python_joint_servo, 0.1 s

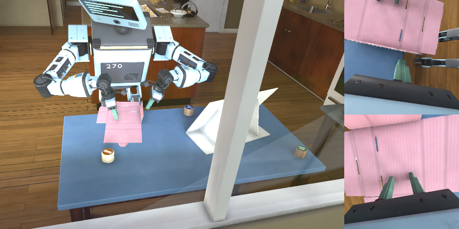R joints 96 34 -72 117 75 -87 -12, 435 -72 16, 0 26 -97, 100 0 0, 40. L joints 97 50 -74 128 85 -73 -24, 387 113 28, -6 -42 -90, -99 15 0, 0. Torso joints 330. Base. Camera 1790 -167 882, -81 25 -53, 24 97 8
right.servo_j([1.682, 0.599, -1.261, 2.047, 1.311, -1.515, -0.209])
right.gripper.move(0.040)
left.servo_j([1.693, 0.876, -1.299, 2.240, 1.485, -1.279, -0.424])
left.gripper.move(0.000)
torso.move(0.330)
base.move(0.000, 0.000, 0.000)

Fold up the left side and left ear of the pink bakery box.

right.servo_j([1.675, 0.599, -1.267, 2.046, 1.305, -1.510, -0.212])
left.servo_j([1.675, 0.898, -1.304, 2.280, 1.465, -1.270, -0.407])
